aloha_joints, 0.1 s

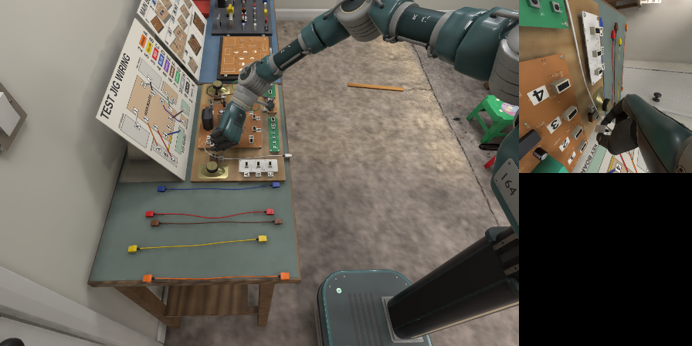R joints 69 60 -116 58 6 42 -4, 590 -394 839, 75 3 -66, -13 99 -11, 5, tips 14 32 124, 16 59 126, 6 45 64, -10 43 57, -22 42 52. Torso joints 780. Base. Camera 478 207 1550, -3 -57 -82, -100 3 1
[1.200, 1.054, -2.018, 1.021, 0.106, 0.737, -0.078, 0.05, 0.014, 0.032, 0.124, 0.016, 0.059, 0.126, 0.006, 0.045, 0.064, -0.010, 0.043, 0.057, -0.022, 0.042, 0.052, 0.780, 0.000, 0.000, 0.000]

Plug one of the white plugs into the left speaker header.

[1.200, 1.055, -2.018, 1.022, 0.106, 0.736, -0.079, 0.00, 0.016, 0.039, 0.122, 0.017, 0.050, 0.124, 0.006, 0.045, 0.064, -0.010, 0.042, 0.057, -0.021, 0.041, 0.052, 0.780, 0.000, 0.000, 0.000]
